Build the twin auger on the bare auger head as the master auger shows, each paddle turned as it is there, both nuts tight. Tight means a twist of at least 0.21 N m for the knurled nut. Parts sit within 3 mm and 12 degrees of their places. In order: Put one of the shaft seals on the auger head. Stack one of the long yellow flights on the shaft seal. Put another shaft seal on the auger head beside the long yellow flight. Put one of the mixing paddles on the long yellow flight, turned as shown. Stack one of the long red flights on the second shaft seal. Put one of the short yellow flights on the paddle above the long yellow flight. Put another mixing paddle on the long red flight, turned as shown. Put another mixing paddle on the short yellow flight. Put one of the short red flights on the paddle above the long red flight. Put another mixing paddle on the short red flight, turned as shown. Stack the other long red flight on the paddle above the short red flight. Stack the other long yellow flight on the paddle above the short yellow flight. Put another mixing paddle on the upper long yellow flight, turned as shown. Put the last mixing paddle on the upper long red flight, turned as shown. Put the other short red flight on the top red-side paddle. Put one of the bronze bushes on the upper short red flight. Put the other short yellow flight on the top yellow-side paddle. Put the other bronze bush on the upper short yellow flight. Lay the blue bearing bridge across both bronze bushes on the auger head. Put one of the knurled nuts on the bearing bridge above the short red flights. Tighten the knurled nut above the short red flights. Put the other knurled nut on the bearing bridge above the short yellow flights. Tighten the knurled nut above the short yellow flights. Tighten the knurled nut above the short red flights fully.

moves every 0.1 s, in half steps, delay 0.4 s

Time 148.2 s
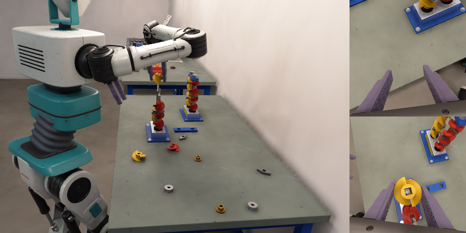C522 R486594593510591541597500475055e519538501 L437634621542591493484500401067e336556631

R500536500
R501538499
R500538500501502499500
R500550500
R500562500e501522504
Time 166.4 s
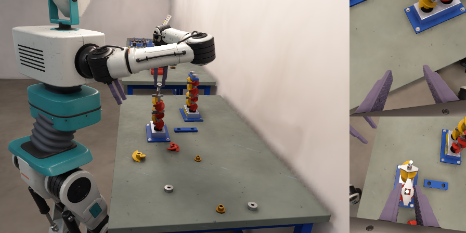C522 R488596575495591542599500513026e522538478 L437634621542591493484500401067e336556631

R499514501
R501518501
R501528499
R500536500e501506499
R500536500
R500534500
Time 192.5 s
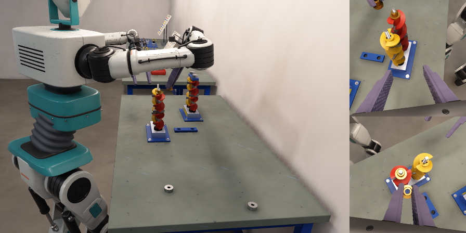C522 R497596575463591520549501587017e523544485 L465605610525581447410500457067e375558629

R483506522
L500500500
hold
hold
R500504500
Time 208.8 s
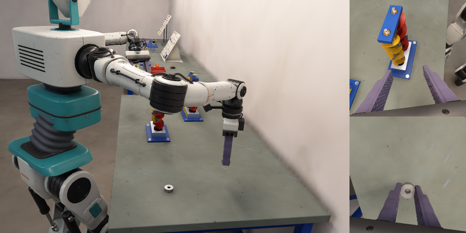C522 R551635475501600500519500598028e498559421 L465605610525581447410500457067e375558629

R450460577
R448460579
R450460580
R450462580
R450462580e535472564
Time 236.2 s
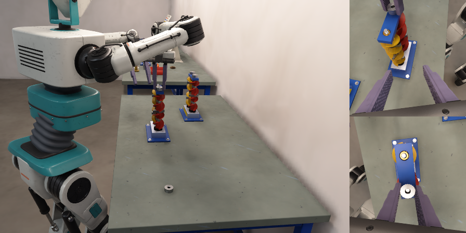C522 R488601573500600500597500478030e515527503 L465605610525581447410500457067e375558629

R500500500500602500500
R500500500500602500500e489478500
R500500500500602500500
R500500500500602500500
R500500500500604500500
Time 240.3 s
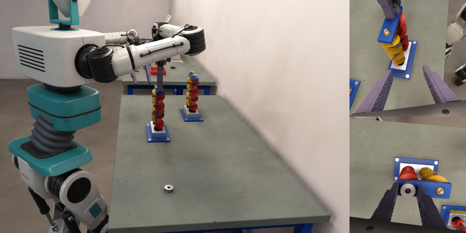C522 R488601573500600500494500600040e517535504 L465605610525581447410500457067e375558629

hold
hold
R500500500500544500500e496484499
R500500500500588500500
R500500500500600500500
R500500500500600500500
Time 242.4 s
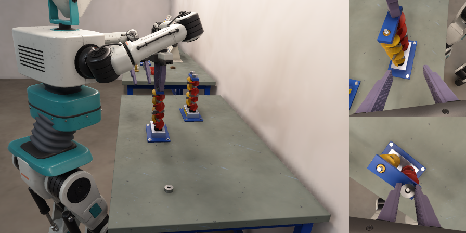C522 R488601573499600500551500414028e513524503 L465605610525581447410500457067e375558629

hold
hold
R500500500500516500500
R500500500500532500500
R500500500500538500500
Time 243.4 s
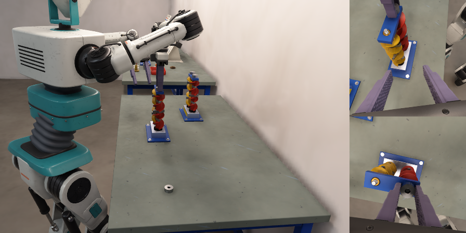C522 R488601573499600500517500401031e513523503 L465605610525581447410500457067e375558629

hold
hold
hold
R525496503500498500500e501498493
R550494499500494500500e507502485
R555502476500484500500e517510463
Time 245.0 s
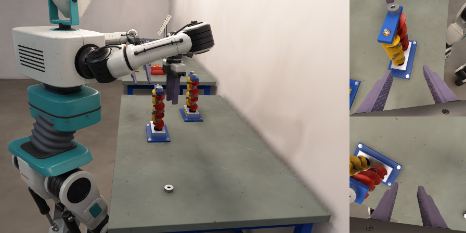C522 R503609549500600500551500414042e520530479 L465605610525581447410500457067e375558629

R501532424500466500500
R499532422500466500500
R498532424500466500500
R498532424497466500500
R498532424497466500500
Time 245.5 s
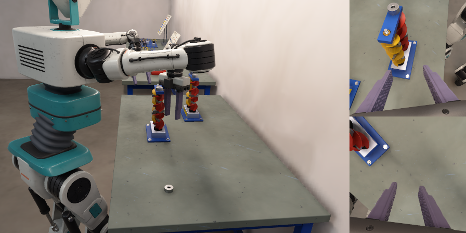C522 R504618528500600500576500435047e520540457 L465605610525581447410500457067e375558629

R498534424500466500500
R498534424500466500500
R499534422497466500500
R498534424499466499500
R498534424499466499500
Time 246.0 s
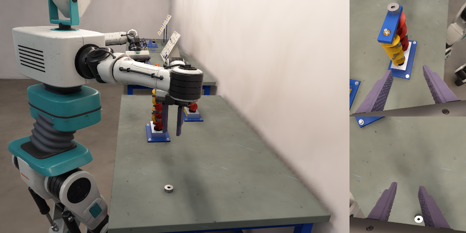C522 R503626508500600500592500461047e510555433 L465605610525581447410500457067e375558629

R498536424499466499500e407522448
R498538426500464500500e408514458
R499538428499464501500e415506465
R499542428497466500500e422498473
R498544435499468499500e434486478
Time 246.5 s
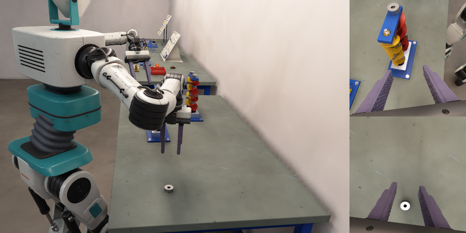C522 R503637485500600500600500496047e487567413 L465605610525581447410500457067e375558629

R499542453500474500500e466470486
R499536473500482500500e496468496
R500522489e504480499
hold
hold
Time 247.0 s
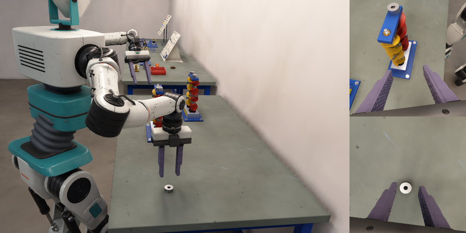C522 R502648466500600500596500527047e463567404 L465605610525581447410500457067e375558629

hold
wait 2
R500516500
R500534503
R500538503
R500532500e510510504
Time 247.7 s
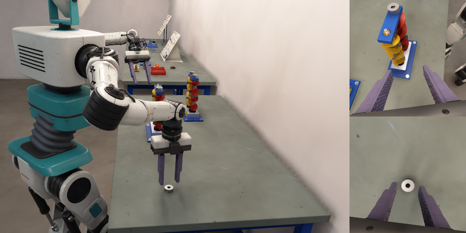C522 R502652463500600500595500533047e463563403 L465605610525581447410500457067e375558629

R499518499
hold
R500500500
R500500500500500500471
hold
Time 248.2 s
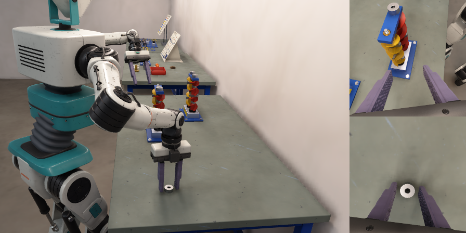C522 R502660463500600500595500533047e466564404 L465605610525581447410500457067e375558629

hold
hold
hold
hold
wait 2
R501474507
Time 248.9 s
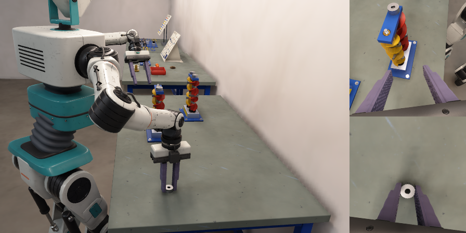C522 R502660463500600500595500533029e466564404 L465605610525581447410500457067e375558629

R504448516e499496499
R505432534e517502506
R509426552e542506514
R512426564e565504523
R512430569e578500530
R511432571e585496540
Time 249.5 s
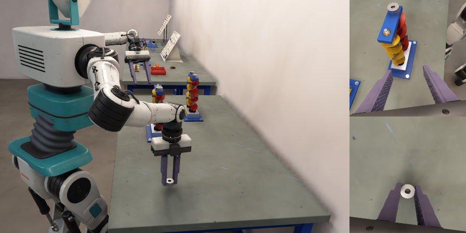C522 R503653466500600500595500532028e466564404 L465605610525581447410500457067e375558629

R512432572e587492549
R514434574
R514436576
R511438579
R508440579
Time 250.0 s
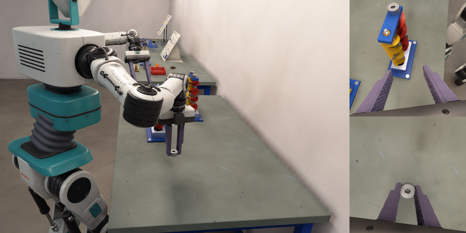C522 R506633484500600500595500533028e483564411 L465605610525581447410500457067e375558629

R504444581
R502446582
R496448585
R491450588
R487456589e530450591
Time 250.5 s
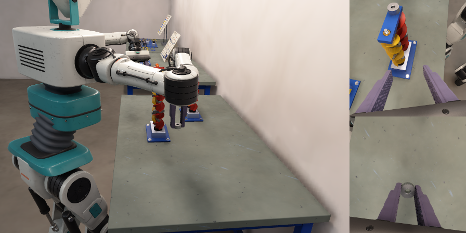C522 R508617504500600500595500533028e506556429 L465605610525581447410500457067e375558629

R484460589e522450591
R478466589e515458595
R471472590e508462596
R465478590
R463482590
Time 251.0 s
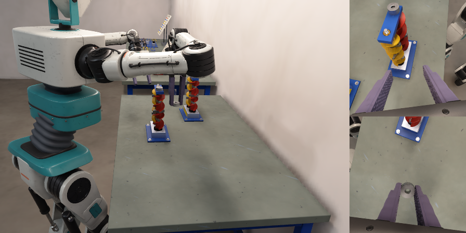C522 R506601530500600499595500532028e519543454 L465605610525581447410500457067e375558629

R463486590
R462488593
R462494593
R465498593e470486592
R472504595e464490589
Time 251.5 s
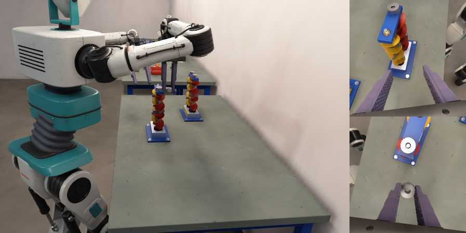C522 R497595556500600499595500532028e521533482 L465605610525581447410500457067e375558629

R475510592
R482514573
R491512554
R498506527
R501502507
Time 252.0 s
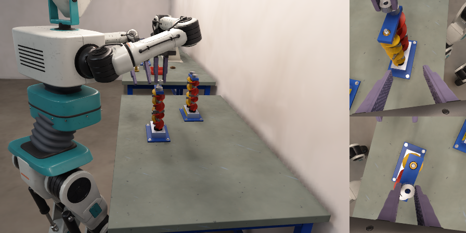C522 R488594582500600499595501532028e513529509 L465605610525581447410500457067e375558629

hold
hold
R501504499
R501510499
R501512499
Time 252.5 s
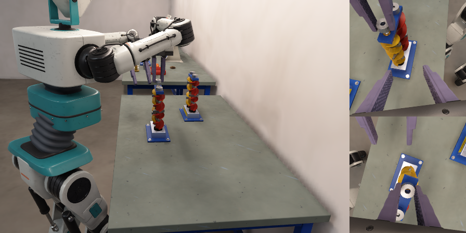C522 R485596591500600500595500532028e508530520 L465605610525581447410500457067e375558629

R500510500500498500500
R500510500
R500508500
hold
hold
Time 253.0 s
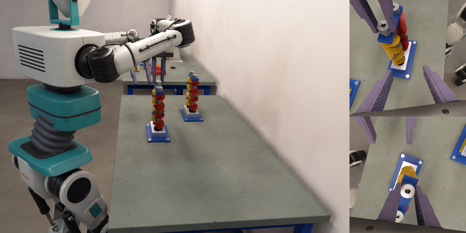C522 R486598591500600500594500533028e508531519 L465605610525581447410500457067e375558629

R501504499500546500500
R501504499500592500500
R501504499499606501500
R501504499499608501500
R501504499500608500500e492480500
R501502499500608500500
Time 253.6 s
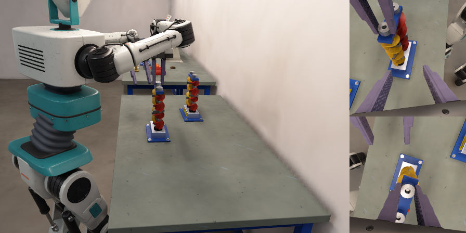C522 R486599591500600500598500520028e508531519 L465605610525581447410500457067e375558629

R500502500499608501500
R500502500499606501500
R500502500500606500500
R500502500499606499500
R500502500499606501500
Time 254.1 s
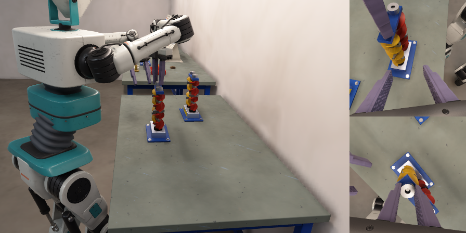C522 R486599591500600500568500427028e507527519 L465605610525581447410500457067e375558629

R500502500500606500500e487476501
R500502500499606499500
R500502500499598501512
R500502500500560500500
R500502500499520499500
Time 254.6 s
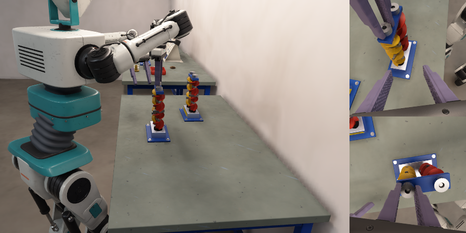C522 R486599591500600501473500404028e505523519 L465605610525581447410500457067e375558629

hold
R500502500500500500500
hold
hold
hold
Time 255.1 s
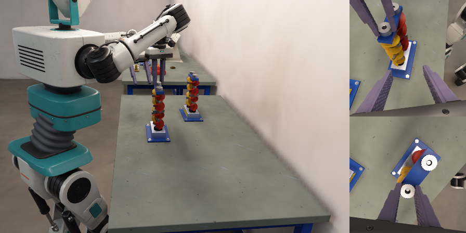C522 R486599591500600501418500442028e502519519 L465605610525581447410500457067e375558629

R501498501500456500500
R500498500500412500500
R500500500500400500500
R500502500500400500500
R500502500500398500500
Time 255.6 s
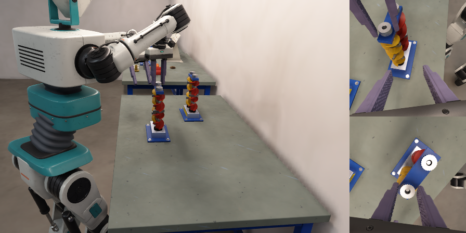C522 R486600591500600500418500443040e502519519 L465605610525581447410500457067e375558629

R500500500500398500500
R500500500500398500500
R500500500500398500500e504510501
R500500500500398500500
R500500500500398500500
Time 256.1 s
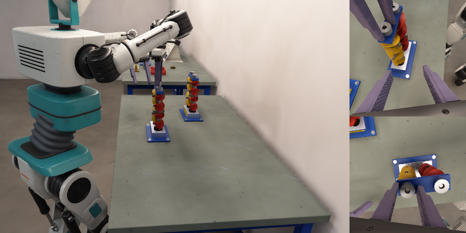C522 R486599591500600500486500401040e505524519 L465605610525581447410500457067e375558629

R501500501500400500500
R500500500501400501500
R500500500501398501500
R500502500500398500500
R500500500500398500500e501508501
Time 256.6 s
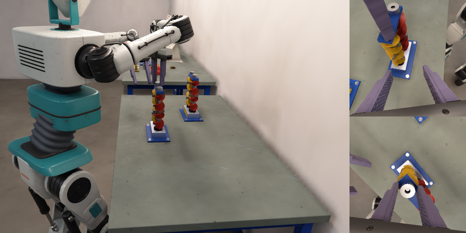C522 R486599591500600500581500441040e507528519 L465605610525581447410500457067e375558629

R500500500500398500500
R500500500500398500500
R500500500500398500500
R500500500500400500500
R500500500500400500500
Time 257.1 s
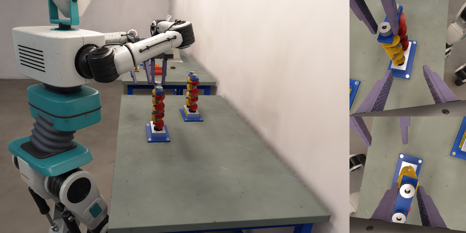C522 R486599591500600500594500535040e508532520 L465605610525581447410500457067e375558629

R500500500500398500500e501506501
R500500500500398500500
R500500500500398500500
R500502500500398500500
R500500500500398500500
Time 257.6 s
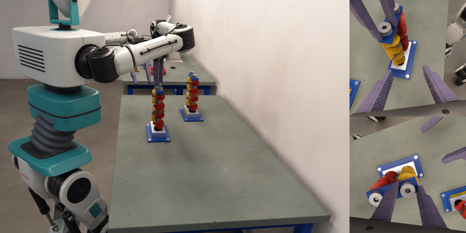C522 R486599591500600500533500594040e509536520 L465605610525581447410500457067e375558629

R500500500500400500500
R500500500500400500500e500502500
R500500500500398500500
R500500500500398500500
R500500500500406500500
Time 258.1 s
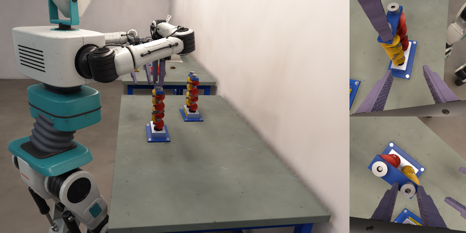C522 R486599591500600500432500573040e510539520 L465605610525581447410500457067e375558629

R500500500500442500500
R500500500500480500500
hold
R500500500500502500477
hold
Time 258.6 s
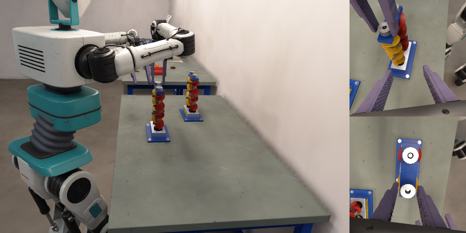C522 R486599591500600500401500487040e510541520 L465605610525581447410500457067e375558629

hold
hold
hold
hold
hold
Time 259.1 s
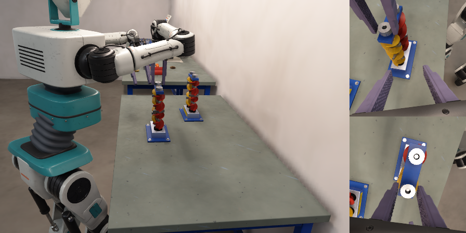C522 R486599591500600500402500478040e510541520 L465605610525581447410500457067e375558629

hold
R501500501500544500500
R501500501499588499500
R501500501499604499500
R501500501500606500500e499488499
R501500501501604499500
R501500501500604497500
R501500501500604500500
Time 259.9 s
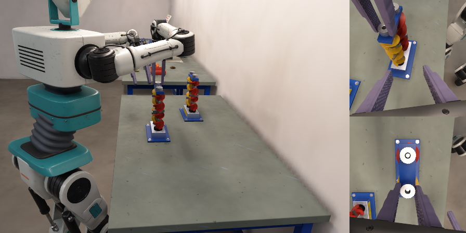C522 R486599591500600500401500511030e510540521 L465605610525581447410500457067e375558629

R503500500500604500500
R503500500499604499500e496484499
R503500500500604500500
R503500500500604500500
R501500499499606499500
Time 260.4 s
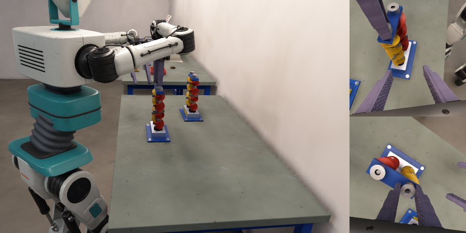C522 R486599591500600500457500590030e510538520 L465605610525581447410500457067e375558629

R501500499499606499500
R501500499499604499500
R501500499500604500500e496482499
R501500499500604500500
R501500499499604499500
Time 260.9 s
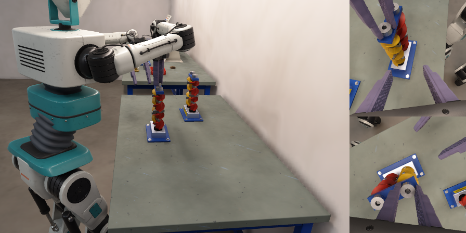C522 R486600591500600500553500585030e509535520 L465605610525581447410500457067e375558629

R501500499499604501500
R501500499500604500500
R500500500499604499500
R500500500500604500500e492480500
R500500500500604500500
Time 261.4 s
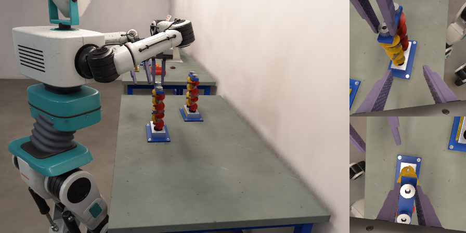C522 R486600591500600500600500501030e508531519 L465605610525581447410500457067e375558629

R500500500499606499500
R500500500500606500500
R500500500500604500500
R500500500499604501500
R500500500499604501500
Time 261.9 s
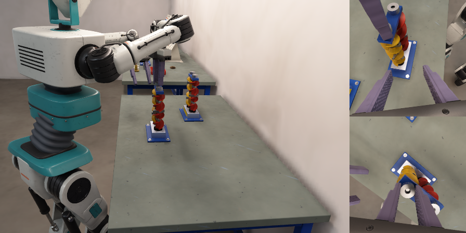C522 R486600591500600500554500416030e507527519 L465605610525581447410500457067e375558629

R500500500499604499500e486476503
R500500500499604499500
R500500500499596501510
R500500500500560500500
hold
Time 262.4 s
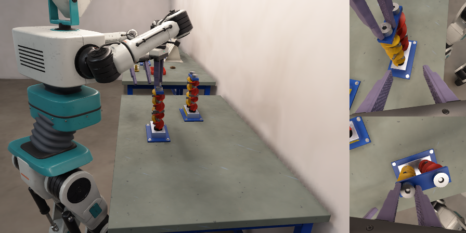C522 R486600591499600501457500410030e505523519 L465605610525581447410500457067e375558629

hold
hold
hold
hold
hold
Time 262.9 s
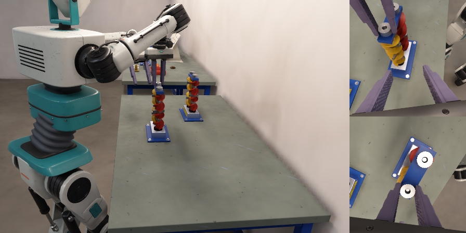C522 R486600591500600501410500455036e502519519 L465605610525581447410500457067e375558629

R500500500500456500500
R500500500500412500500
R500502500500400500500
R501500499500398500500
R500500500500396500500
R500500500500396500500
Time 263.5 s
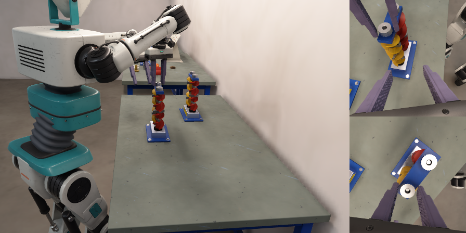C522 R486600591500600500424500435040e503519519 L465605610525581447410500457067e375558629

R500500500500398500500e504512501
R501500501500398500500
R500500500500396500500
R500500500500398500500
R500500500500398500500
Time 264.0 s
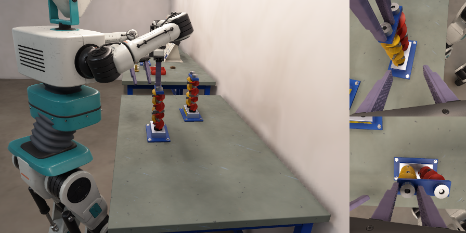C522 R486600591500600500503500400040e506525519 L465605610525581447410500457067e375558629

R500500500500396500500
R501500501501396501500
R500502500500398500500e504508499
R500500500500398500500
R497500500500396500500
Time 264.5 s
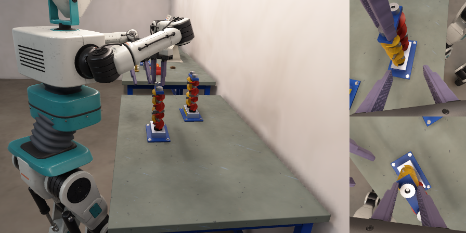C522 R486600591500600499590500456040e507530520 L465605610525581447410500457067e375558629

R500500500500398500500
R501500499500398500500
R500500500500396500500
R500500500500396500500
R500500500500398500500e501504499
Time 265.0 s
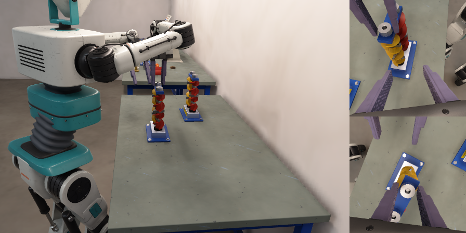C522 R486600591500600500586500552040e509533520 L465605610525581447410500457067e375558629

R500502500500398500500
R500500500500398500500
R500500500500398500500
R500500500500396500500
R500500500500396500500
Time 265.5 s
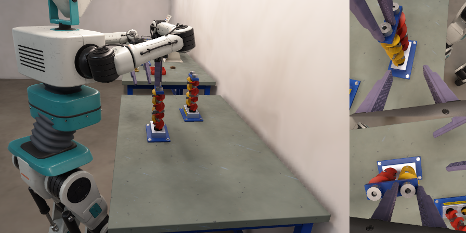C522 R486600591500600500504500600040e510536520 L465605610525581447410500457067e375558629

R500500500500398500500
R500500500500398500500
R500500500499396499500e499502501
R500500500499404499500
R500500500500442500500
